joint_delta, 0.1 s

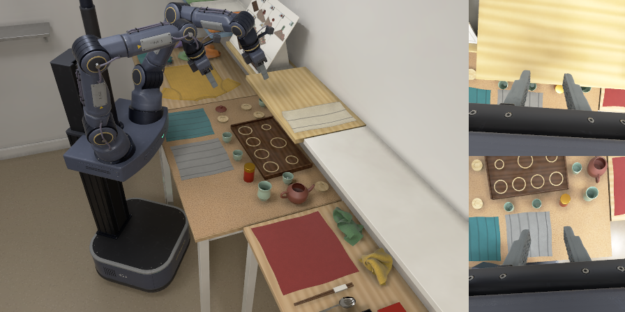R joints -38 17 8 86 -22 68 13, 423 31 1282, 35 25 -91, 58 -81 0, 46. L joints -29 34 -6 55 -36 85 57, 591 152 1283, 35 25 -91, 58 -81 0, 46. Torso joints 594. Base. Camera 824 -1163 1993, -19 73 -65, 96 27 3

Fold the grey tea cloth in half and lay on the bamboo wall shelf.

R502503499496501501497500 L501502500497501500499500 B444509499
